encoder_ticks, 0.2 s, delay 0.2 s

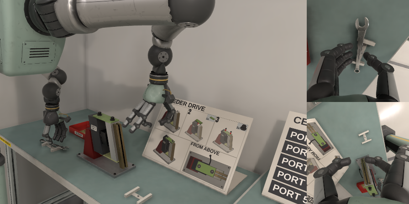R joints 119 77 -131 138 -78 -4 -17, 332 -349 263, 0 0 -100, -96 26 0, 30, tips 0 -25 129, 23 99 132, 0 23 131, -23 102 129. L joints 44 53 -97 124 -64 -48 169, 250 213 40, 2 1 -100, -95 -30 -2, 26, tips 0 23 145, 23 -21 147, 0 -21 147, -23 -21 147. Torso joints 851. Base. Camera -307 -938 598, 70 66 -28, 70 -71 6
3406,2923,563,3618,1165,1998,1860,30,0,-25,129,23,99,132,0,23,131,-23,102,129,2546,2646,949,3454,1320,1504,3971,26,0,23,145,23,-21,147,0,-21,147,-23,-21,147,851,0,0,2048

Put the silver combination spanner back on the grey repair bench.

3406,2923,563,3617,1165,1998,1860,30,0,-25,129,23,103,128,0,23,131,-23,103,130,2527,2647,941,3439,1369,1474,3924,26,0,23,145,23,-20,146,0,-20,147,-23,-21,147,851,0,0,2048
